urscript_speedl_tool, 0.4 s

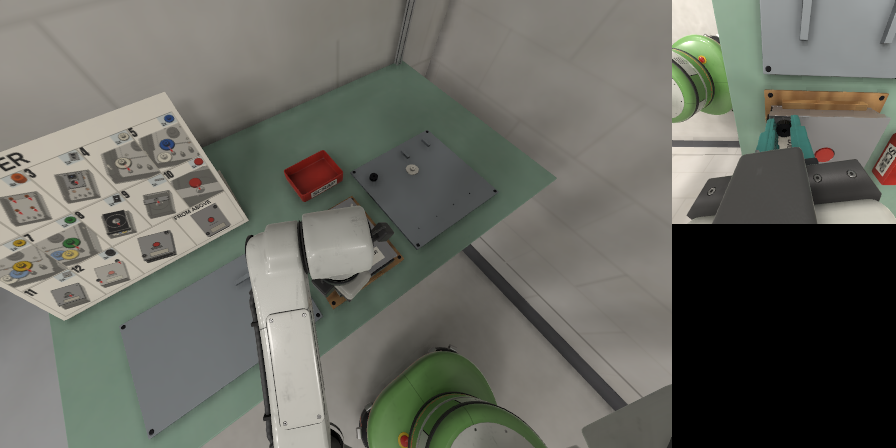R 5 483 108, 1 100 2, -73 -1 69, 21. Base. Head -34 64. Camera 540, 0 90 44, 100 0 0

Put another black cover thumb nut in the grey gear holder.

speedl(in_tool([0.002, 0.002, -0.001, -0.01, 0.01, -1.04]), a=5)
rq_move(208)
set_base([0.000, 0.000, 0.000])
set_head([0.00, 0.00])
